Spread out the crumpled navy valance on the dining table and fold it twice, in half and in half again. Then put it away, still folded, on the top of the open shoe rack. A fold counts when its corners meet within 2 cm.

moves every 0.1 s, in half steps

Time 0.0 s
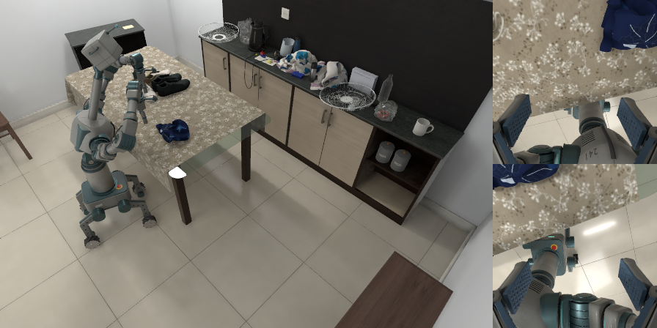C545 R346795640500600500544500410096e340779571 L326797724500600500543500410096e263774763

R498498501 L498498501
hold
hold
Re500494500 Le503498501
L496498500
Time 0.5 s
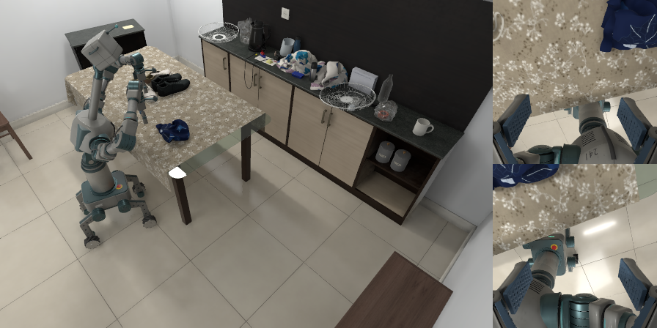C545 R346796640500600500544500410096e339779570 L327797724500600500543500410096e263774763

R496498500e501490497 L496498500e502492504
Re503490497 L498502501e502490504
Re500486496 Le501486502
Re501488497 Le501488502
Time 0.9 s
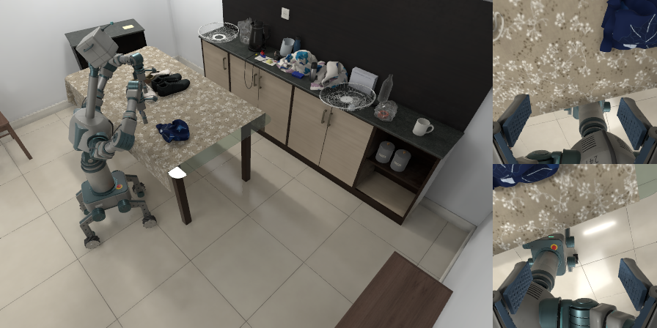C545 R346796640500600500544500410096e339776569 L326797724500600500543500410096e262771763

Re500484496 Le499484503
Re499482494 Le499482503
R497498499e499478494 Le499480503
Re499478494 Le499480503
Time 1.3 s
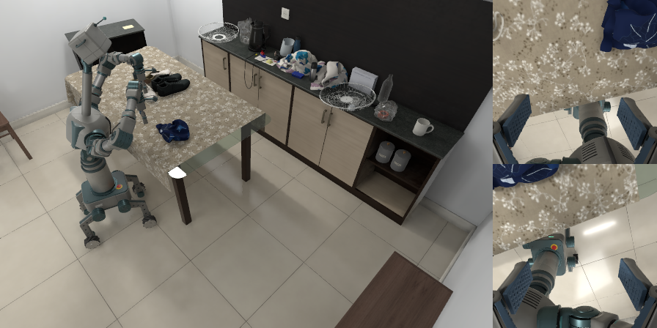C545 R346796640500600500544500410096e338772567 L326797724500600500543500410096e260767764

Re499476494 L498500501e499478503
Re499474494 Le499476503
Re499472494 Le499474503
Re498470494 Le498472501
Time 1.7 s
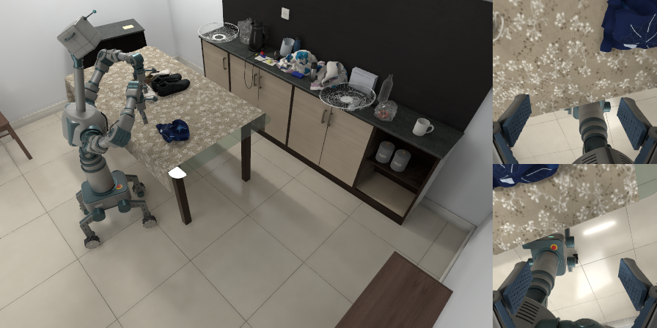C545 R346796640500600500544500410096e337766565 L326798724500600500543500410096e259761764

Re498472494 Le498474501
Re500474496 Le499476503
Re500472496 Le501474502
Re498470496 Le500472500
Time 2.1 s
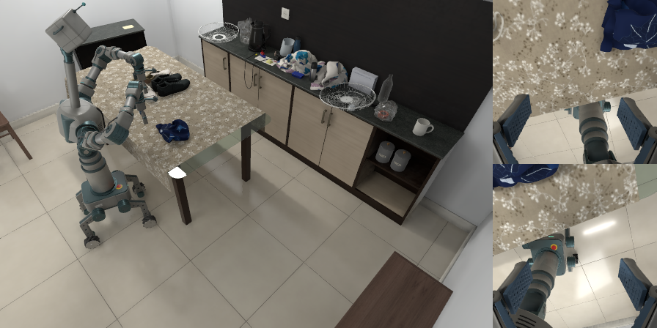C545 R346796640500600500544500410096e336759563 L327798724500600500543500410096e258754765

Re498472496 Le501474502
R497498499e501472497 Le501476502
Re501470497 Le501474502
Re499470498 Le500472500
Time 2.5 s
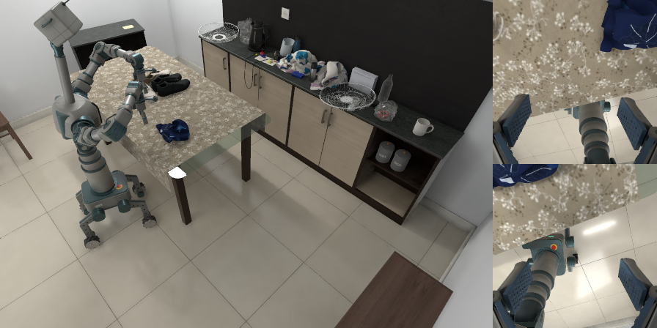C545 R346796640500600500544500410096e335753562 L327798724500600500543500410096e257748765

Re500472500 L496496500e502474499
Re503474501 Le503476501
Re503470501 Le503474501
R497496499e501468502 Le504472500
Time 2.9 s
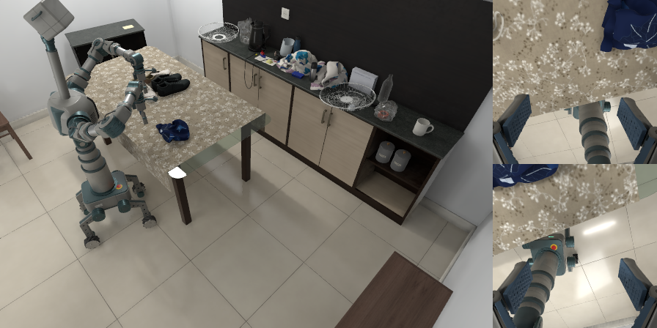C545 R346796640500600500544500410096e335746561 L327797724500600500543500410096e257742765

Re503468501 Le504472498
Re503470501 Le504472498
R498496501e503470503 Le504474500
Re503470503 L496496502e506474499
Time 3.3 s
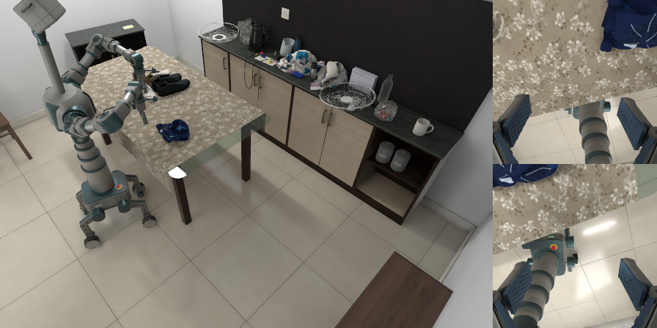C545 R346796640500600500544500410096e335739561 L326798724500600500543500410096e257735765

Re503474503 Le506478499
R496496500e503478503 Le506484499
Re503482503 Le506486499
Re504484505 Le506486498
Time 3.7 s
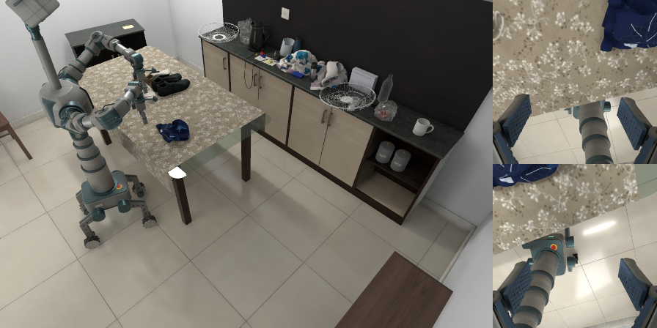C545 R346796640500600500544500410096e336734561 L326797724500600500543500410096e258731765

Re504486505 L497494499e506488498
Le506494499
hold
R498494501e502492504 Le504494498
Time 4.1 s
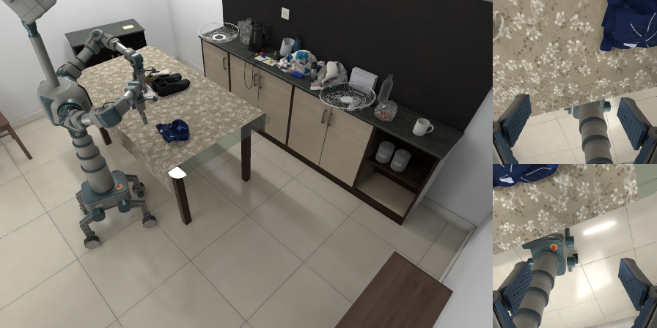C545 R346796640500600500544500410096e336732561 L326797724500600500543500410096e258729765

hold
hold
hold
hold
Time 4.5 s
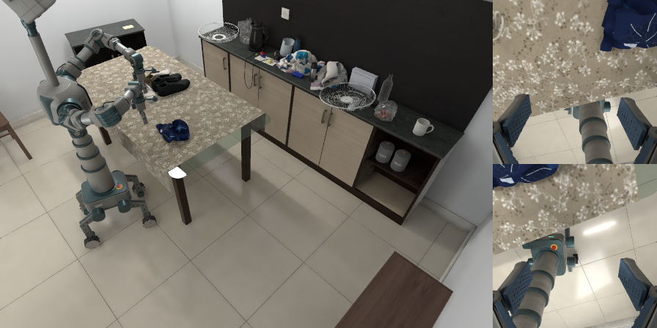C545 R346796640500600500544500410096e336731561 L326797724500600500543500410096e258728765

B500499501
B503492507
B508481517
B513469528
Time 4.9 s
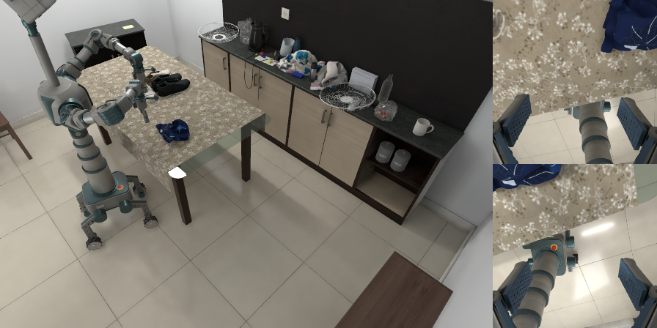C545 R349795642500600500547499412096e341731561 L326797725501600499546499411096e258728763

R508502488 B518458537
B522449545
B525444550
B526443552
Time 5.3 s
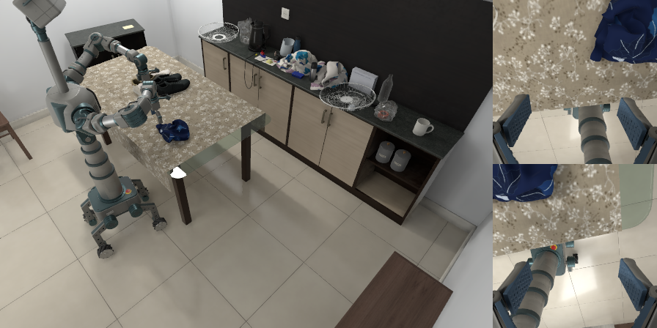C545 R369796640500600500558501419096e368732560 L335797720500600500558500418096e262727750

B525445551
B523449548
B521456542
B517464533
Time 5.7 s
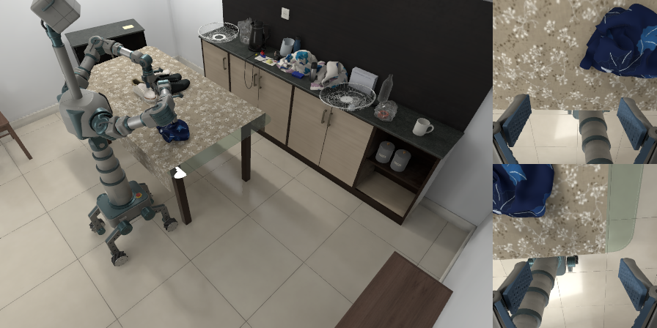C545 R387796644499600501569501427096e398731566 L343797718500600500568500427096e264728738

B511475523
B505487512
hold
hold
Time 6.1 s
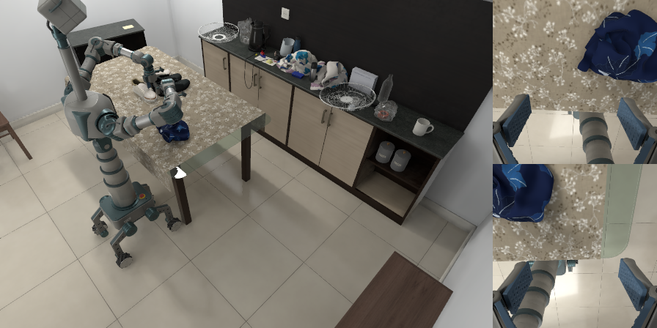C545 R390795646500600500571500430096e406730570 L344797719500600500571500429096e264728735

hold
hold
hold
hold
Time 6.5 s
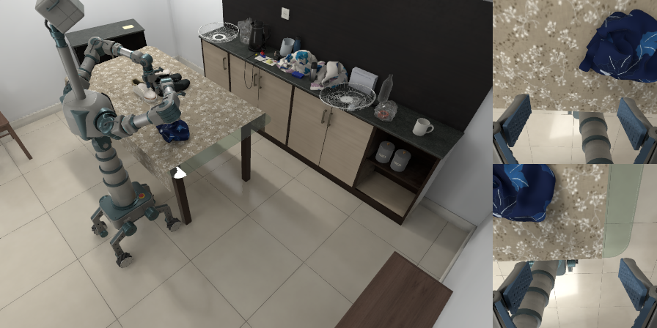C545 R389795646500600500571500429096e406731569 L343797720500600500571500429096e265728735

hold
hold
hold
R497512519500508500460 L483530501493494488460 B500500500
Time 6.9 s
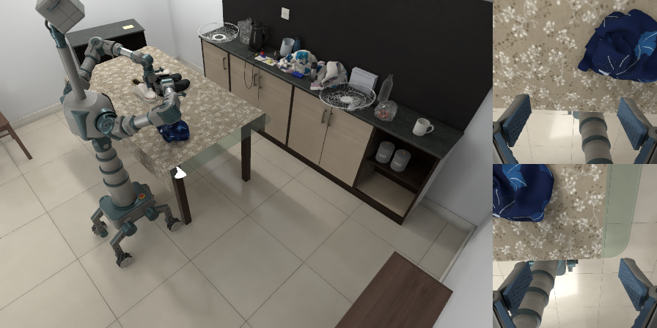C545 R390796646500600500570501429096e407731568 L344798719501600500571499429096e266728735

R500528537500516500460 L470560500484488477460
R500536546499520498460 L462574499479486472460
R500534546499520498465 L462572499481486471460
R499534544502520499500 L462572497481486471465e424556521
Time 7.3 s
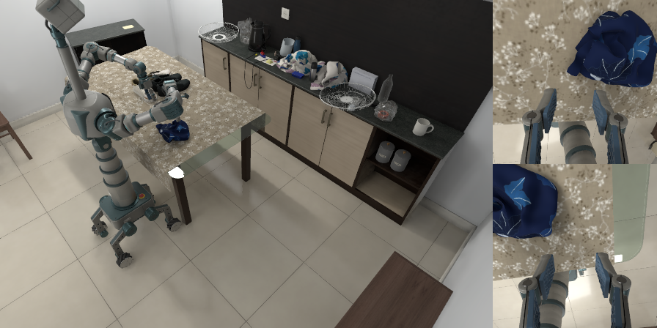C545 R391804656500600499559500420050e408732579 L337814719522597487575475439037e251739742

R503534542502520499500 L464572496481488471500
R502534540502520499500 L465570495481488471500
R503534542502520499500e497508554 L465570495479486472500
R505534542502520499500 L465570495480486474500
